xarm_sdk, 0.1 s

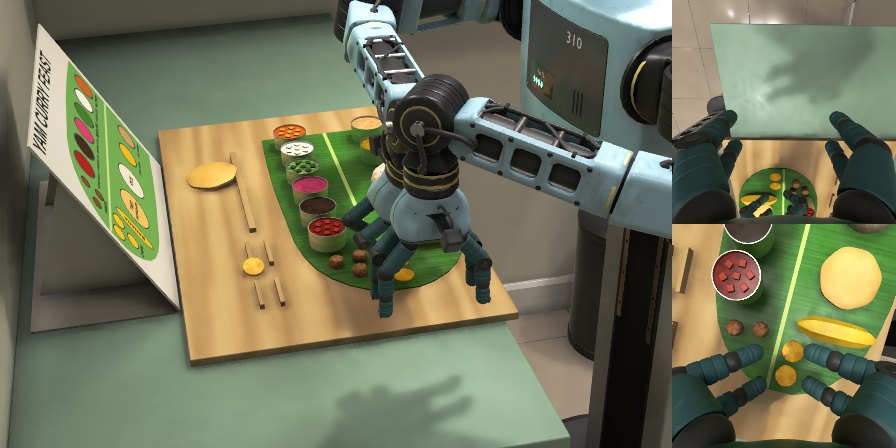R 403 59 52, 3 -34 -94, -100 -9 0, 34, tips 18 -25 110, 19 25 110, -19 25 110, -19 -25 110. L 452 283 127, 0 1 -100, 99 -17 0, 96, tips 18 56 131, 19 -57 132, -19 -57 131, -19 56 131. Base. Camera 911 1238 843, -29 -81 -51, -93 36 -3
right.set_servo_cartesian([403.2, 58.9, 52.1, -179.8, -20.0, -85.1])
right.set_gripper_position(259)
right.move_thumb(18.5, -25.4, 110.1)
right.move_index(18.6, 24.8, 109.6)
right.move_middle(-18.6, 25.0, 109.6)
right.move_ring(-18.6, -25.1, 110.0)
left.set_servo_cartesian([452.5, 283.2, 127.1, 179.9, -0.3, 80.3])
left.set_gripper_position(734)
left.move_thumb(18.2, 55.6, 131.5)
left.move_index(18.6, -57.1, 131.6)
left.move_middle(-18.6, -56.5, 131.3)
left.move_ring(-18.6, 56.2, 131.1)
base.move(0.0, 0.0, 0.0)

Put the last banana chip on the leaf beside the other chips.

right.set_servo_cartesian([424.2, 11.9, 66.5, -180.0, -18.5, -92.5])
right.set_gripper_position(550)
right.move_thumb(18.5, -49.4, 131.1)
right.move_index(18.6, 45.8, 130.6)
right.move_middle(-18.6, 46.0, 130.6)
right.move_ring(-18.6, -46.1, 131.0)
left.set_servo_cartesian([471.4, 242.0, 116.3, 180.2, -1.2, 80.3])
left.set_gripper_position(598)
left.move_thumb(18.2, 44.6, 131.5)
left.move_index(18.6, -46.1, 131.6)
left.move_middle(-18.6, -45.5, 131.3)
left.move_ring(-18.6, 44.2, 131.1)
base.move(-0.1, 0.0, 0.0)
